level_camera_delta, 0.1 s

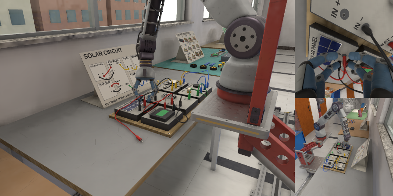R -15 377 923, -4 93 -37, 100 0 -9, 22, tips 18 -20 130, 18 18 128, -18 18 147, -18 -18 146. Base. Camera 451, 0 37 93, 100 1 0

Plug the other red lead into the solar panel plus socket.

R500498500500500499501t500499500i500499500m500500500r500500500 B500500500
